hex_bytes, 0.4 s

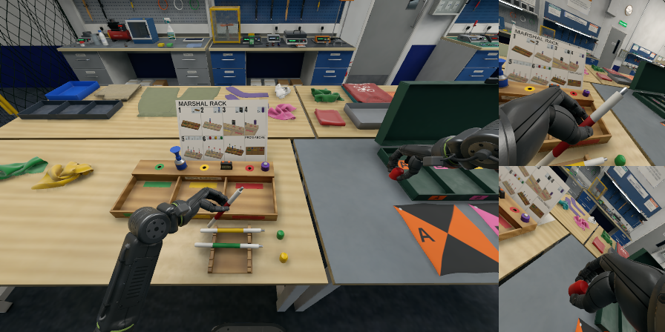R 398 362 334, 0 100 0, -4 0 100, 18, tips 13 24 104, 19 54 105, 5 54 105, -9 36 47, -19 35 43. L -69 457 298, 85 52 5, 6 0 -100, 9, tips 13 -26 105, 17 -47 106, 3 -48 105, -11 -47 102, -23 -43 92. Base. Head 0 45. Camera 639, 0 71 71, 100 0 0

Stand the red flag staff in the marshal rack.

800800800800800800F798008008008008008008008008008008008008008008009504C48728FAAC07A1FFF8008008008008008007FD7F080680A7EE807800800800800800800800800
